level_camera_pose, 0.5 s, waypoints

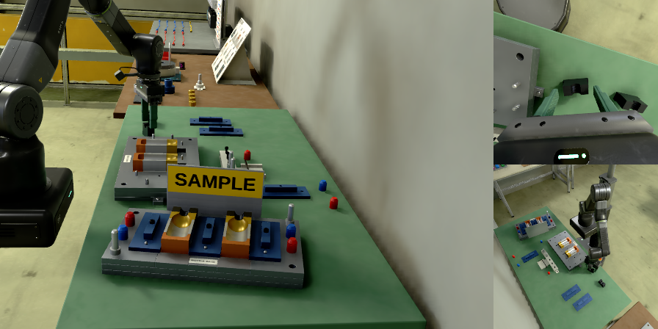R -269 499 1562, 0 100 0, -47 0 89, 68. Base. Camera 1412, 2 37 93, 100 -6 0
R433625641500600500453500589068 B500500500

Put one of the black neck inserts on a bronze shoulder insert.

R433630640500600500453500589028
